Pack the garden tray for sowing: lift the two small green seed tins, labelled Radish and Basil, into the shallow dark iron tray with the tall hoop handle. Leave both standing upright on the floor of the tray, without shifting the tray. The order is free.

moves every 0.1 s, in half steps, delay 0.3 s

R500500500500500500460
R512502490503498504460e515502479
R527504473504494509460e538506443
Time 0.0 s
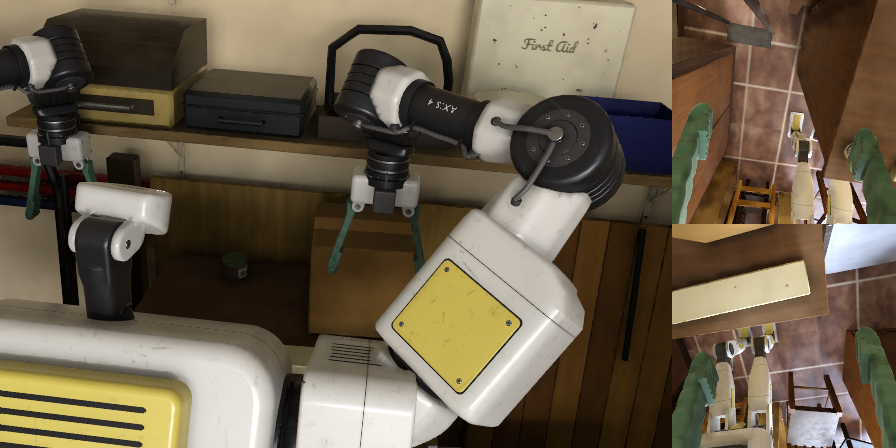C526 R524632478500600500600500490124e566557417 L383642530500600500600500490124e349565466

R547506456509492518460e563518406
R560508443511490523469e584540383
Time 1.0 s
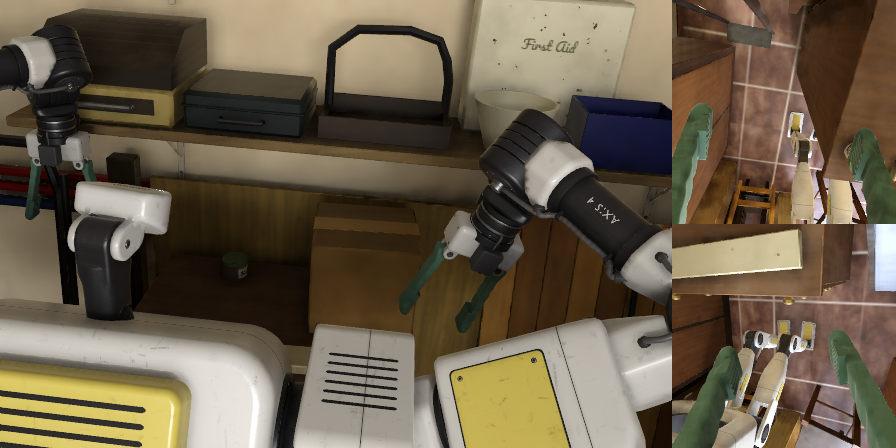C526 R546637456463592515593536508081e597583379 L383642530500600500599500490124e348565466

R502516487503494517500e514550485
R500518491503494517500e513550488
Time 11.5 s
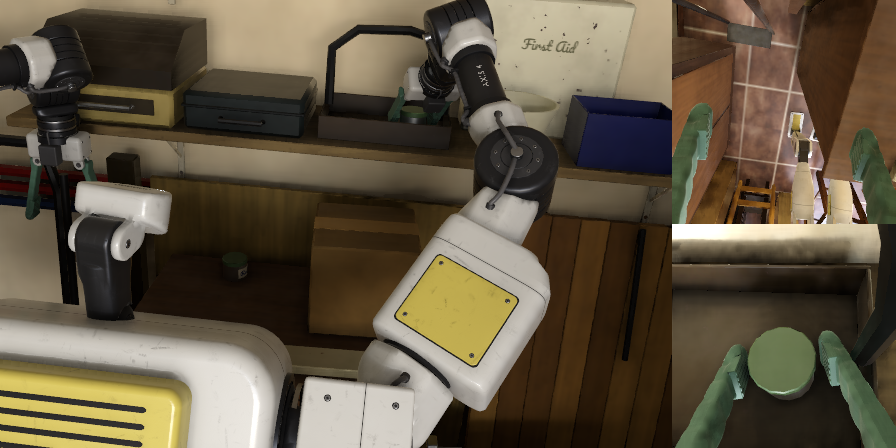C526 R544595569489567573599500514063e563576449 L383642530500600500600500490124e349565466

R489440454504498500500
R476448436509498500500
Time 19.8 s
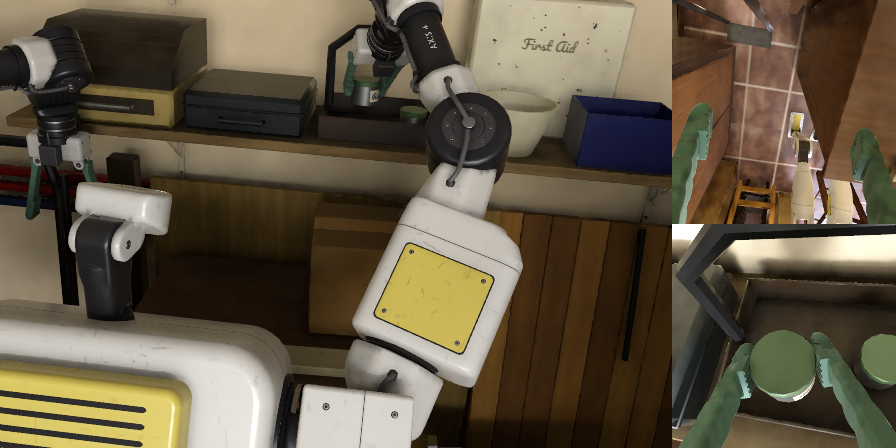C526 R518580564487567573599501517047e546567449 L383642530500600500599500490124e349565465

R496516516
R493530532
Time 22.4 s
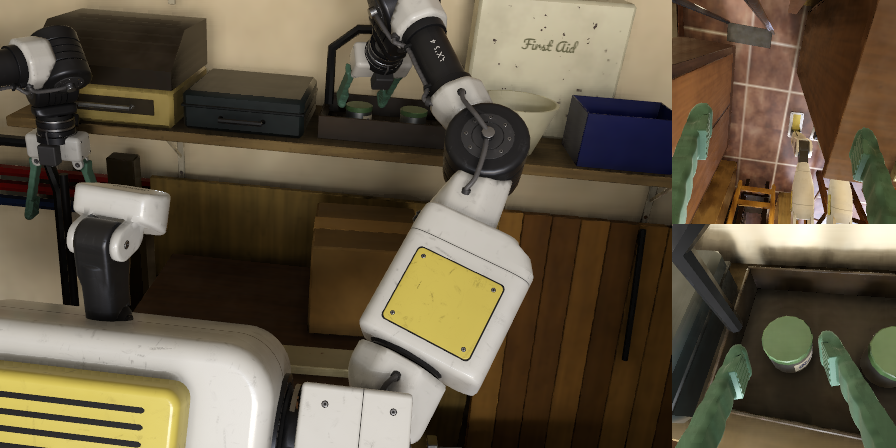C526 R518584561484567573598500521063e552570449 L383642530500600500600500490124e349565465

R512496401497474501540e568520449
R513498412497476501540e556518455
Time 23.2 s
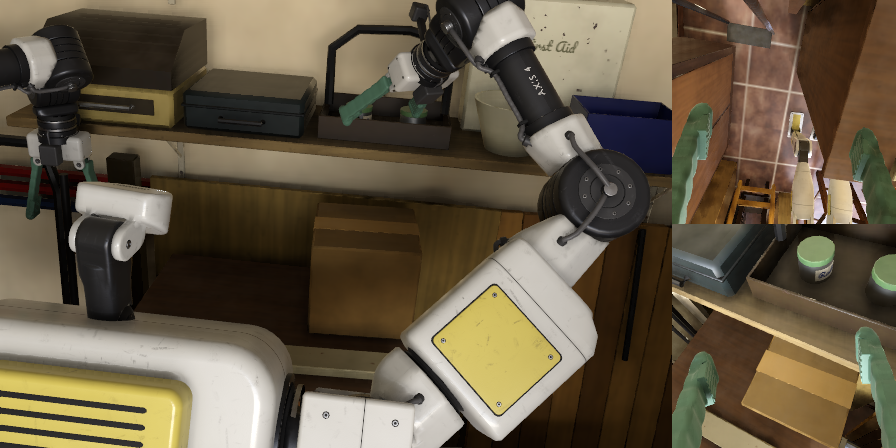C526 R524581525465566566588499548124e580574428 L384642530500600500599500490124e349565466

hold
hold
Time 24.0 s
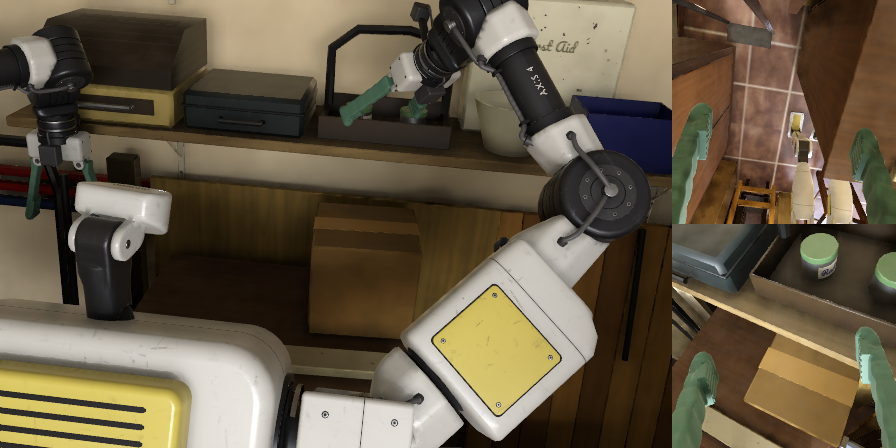C526 R524580525463567565587500549124e580575427 L383642530500600500599500490124e349565465

hold
hold
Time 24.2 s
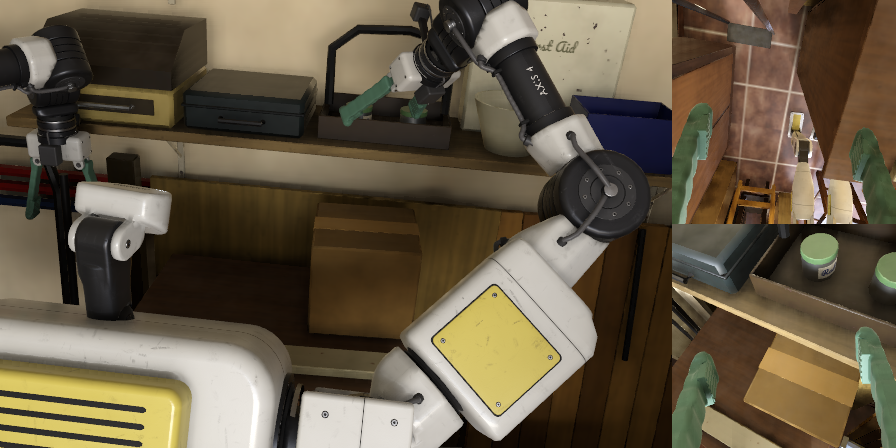C526 R524580525463567565587500549124e580575427 L383642530500600500599500490124e349565465

done
